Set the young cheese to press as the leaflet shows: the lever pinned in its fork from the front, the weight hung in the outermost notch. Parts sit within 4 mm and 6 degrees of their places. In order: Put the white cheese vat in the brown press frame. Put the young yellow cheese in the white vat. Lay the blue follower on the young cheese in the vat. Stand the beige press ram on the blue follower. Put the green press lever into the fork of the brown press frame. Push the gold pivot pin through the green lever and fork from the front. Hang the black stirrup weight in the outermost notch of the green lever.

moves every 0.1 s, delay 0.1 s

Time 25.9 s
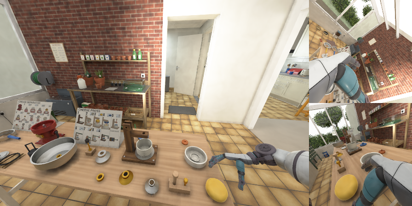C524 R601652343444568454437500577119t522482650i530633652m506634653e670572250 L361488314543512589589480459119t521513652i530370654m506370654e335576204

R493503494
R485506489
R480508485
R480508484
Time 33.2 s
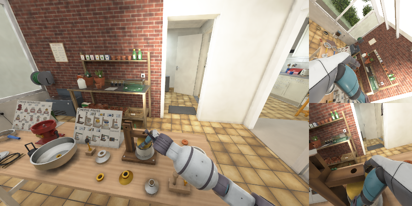C524 R485634391434569529543503590093t521499653i529612655m505612654e603634292 L361488314543512589589480459119t521513652i530370654m506370654e335576204

hold
R500500500t501513501i500492500m500496500
Rt499500500i500499500m500499500
Rt500499500i500501500m500501500
hold
Rt501500500i500501500m500501500
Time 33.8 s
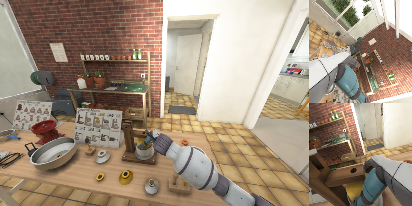C524 R485634391434569529543503590096t520497653i529613655m505613654e603634292 L361488314543512589589480459119t521513652i530370654m506370654e335576204

Rt501497500i500505500m500505500
Rt500493500i500509500m500509500
Rt500493500i500509500m501510500
Rt500496500
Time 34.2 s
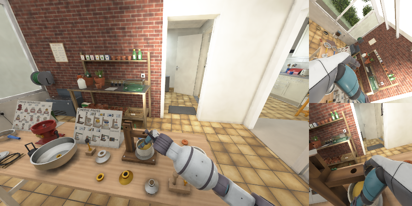C524 R485634391434569529543503590107t521492653i530621655m505620654e603634292 L361488314543512589589480459119t521513652i530370654m506370654e335576204

Rt501500500i500502500
Rm500501500
Rt500501500
hold
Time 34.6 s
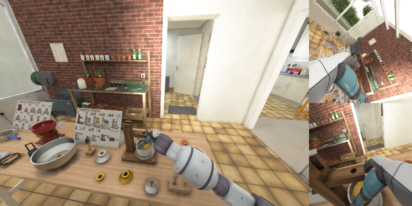C524 R485634391434569529543503590113t521491653i530624655m506624654e603634292 L361488314543512589589480459119t521513652i530370654m506370654e335576204

hold
R507497497
R516493493e516494496
R526491489e526491491
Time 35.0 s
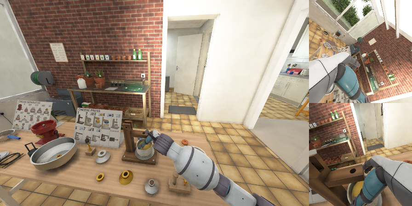C524 R488633390434569529543503590112t521492653i530624655m506624654e606633291 L361488314543512589589479459119t521513652i530370654m506370654e335576204

R532493486e532490487
R535495484e536490483
R535495484e536488482
R529495487
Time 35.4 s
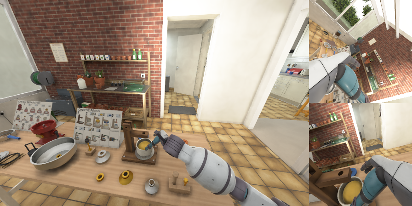C524 R501631384434569530543503590113t521491653i530624655m506624654e619629285 L361487314543512589589480459119t521513652i530370654m506370654e335576204

R521497491
R511500495
hold
hold
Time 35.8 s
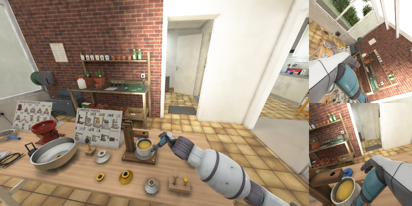C524 R507630382434569529543503590113t521491653i530624655m506624654e625626281 L361488314543512589589480459119t521513652i530370654m506370654e335576204

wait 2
Rm500499500
Rt500499500i498502500m500482498
Rt500497499i495504499m500449481
Rt500496499i493504498m502436453
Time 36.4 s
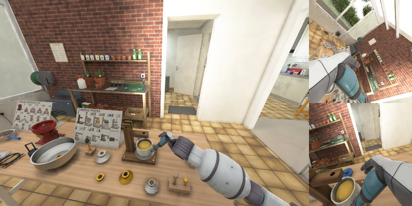C524 R507630382434569529543503590104t521490653i528627654m506602651e625626281 L361488314543512589589480459119t521513652i530370654m506370654e335576204

Rt500496499m503453445
Ri497502499m502480458
hold
hold
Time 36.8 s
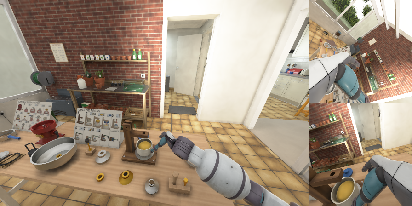C524 R507630382434569529543503590084t521486652i522627654m508555594e625626281 L361488314543512589589480459119t521513652i530370654m506370654e335576204

hold
R503503513500497501500t500503501i499496501
R505506527500492502500t500506501i499492501
R509510542500488503500t500510501i499489501e510481512
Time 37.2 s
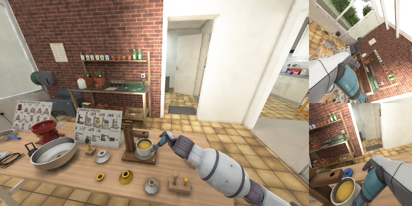C524 R508631386432569526539503592080t521489653i521624654m508555593e626625283 L361488314543512589589480459119t521513652i530370654m506370654e335576204

R510512551501486505500t500511500i500490500e509477517
R509512556501486506500t500511500i500491500
R504512556502488507500t500510500i500491500
R496513554503491507500t500510500i500490500
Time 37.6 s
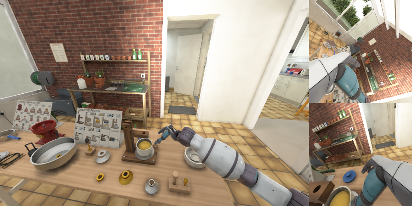C524 R510636406424563513520505598060t521503653i521611654m508555593e626617291 L361487314543512589589480460119t521513652i530370654m506370654e335576204

R488517550503494507500t500511500i500489500
R479520545503497507500t500512500i500489500
R473524541503499507500t500511500i500494500e461508523
R468527536503501506500t500504500i500495500e457511520
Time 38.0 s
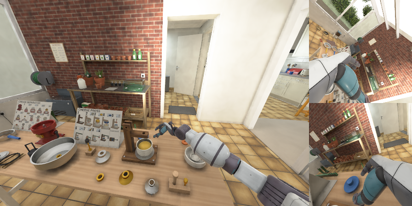C524 R502643425417555509513503599040t521516653i521599654m508555593e613618301 L361488314543512589589480460119t521513652i530370654m506370654e335576204

R467527531503502505500t500502500
R472523523503502504500
R480517517t501508499i501491499m500500497
R490508509501502501500t500502500i500499500m501500500
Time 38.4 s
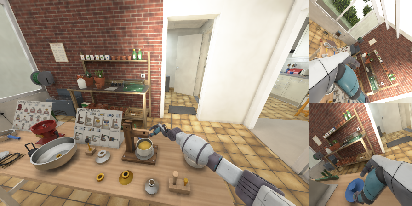C524 R491652435414550512514501599036t521519653i522595654m508555592e599621307 L361488314543512589589479460119t521513652i530370654m506370654e335576204

R496503503t500505500i500495500m501500500
Rt500498501i500504501m500500502
Ri500503500
hold
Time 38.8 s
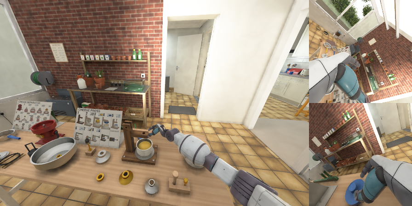C524 R490652436414550513515501599034t521521653i522595655m509554593e597622307 L361488314543512589589480459119t521513652i530370654m506370654e335576204

R495503501
R486506501
R479509502
R478510503
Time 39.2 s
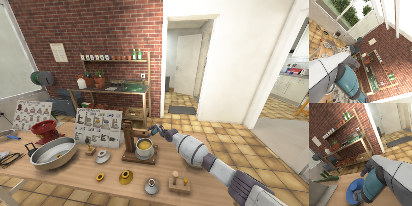C524 R485654436414550513515501599035t522520654i522597654m508554593e593623308 L361488314543512589589480459119t521513652i530370654m506370654e335576204

R481511503
R482511503
R487508502
R493503501
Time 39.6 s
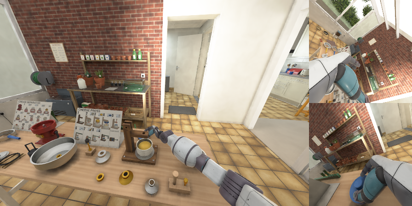C524 R478658437414550513515501599035t522520654i522597654m508554593e586624310 L361488314543512589589480460119t521513652i530370654m506370654e335576204

R499501500
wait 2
Rt500505499i500497500
Rt500508499i500494500
Rt500511500i501491501
